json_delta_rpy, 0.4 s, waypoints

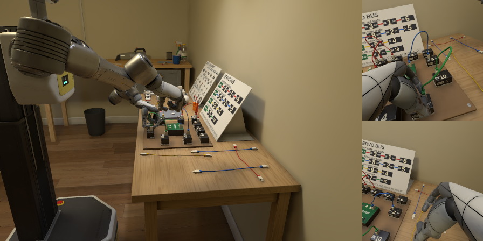R 569 -217 973, 1 41 -91, 100 -8 -2, 13, tips 16 30 122, 18 71 124, 7 47 80, -11 43 71. L 489 -17 817, 3 -40 -92, -100 -10 1, 0, tips 18 -40 122, 20 -63 123, 7 -48 68, -11 -46 60. Base. Camera 488 -1171 1285, 12 93 -35, 99 -12 1

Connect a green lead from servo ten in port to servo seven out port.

{"right": {"thumb": {"thumb_x": 0.3, "thumb_y": 0.0, "thumb_z": 0.1}, "index": {"index_x": 0.0, "index_y": -0.1, "index_z": 0.0}, "middle": {"middle_x": 0.0, "middle_y": 0.0, "middle_z": -0.3}, "ring": {"ring_x": 0.0, "ring_y": 0.4, "ring_z": -0.3}}, "left": {"position": {"x": 0.0, "y": 0.0, "z": -7.6}, "thumb": {"thumb_x": 4.0, "thumb_y": -26.0, "thumb_z": -12.0}, "index": {"index_x": 4.8, "index_y": 24.4, "index_z": -16.0}, "middle": {"middle_x": 0.0, "middle_y": 0.8, "middle_z": 0.5}, "ring": {"ring_x": 0.0, "ring_y": 0.1, "ring_z": 0.3}}, "base": {"forward": 0.1, "left": -0.1, "turn_left": 0.0}}
